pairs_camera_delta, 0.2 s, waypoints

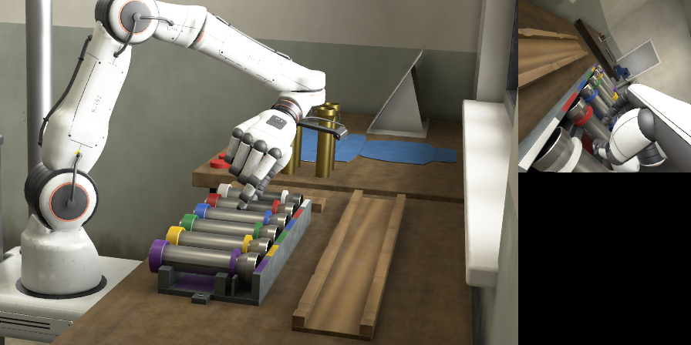R -24 57 1680, -43 90 4, -19 -4 -98, 20, tips 21 38 176, 22 93 178, 9 64 89, -14 61 80, -31 59 72. Camera 495, 5 -97 -23

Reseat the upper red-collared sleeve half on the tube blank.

position x=+0 y=-1 z=-1 rotation rx=+4.7 ry=+0.4 rz=-1.0 grip=-15 thumb thumb_x=+0 thumb_y=+11 thumb_z=-3 index index_x=+2 index_y=-10 index_z=-3 middle middle_x=+0 middle_y=-1 middle_z=+0 ring ring_x=-1 ring_y=+0 ring_z=+0 little little_x=+1 little_y=-1 little_z=+1
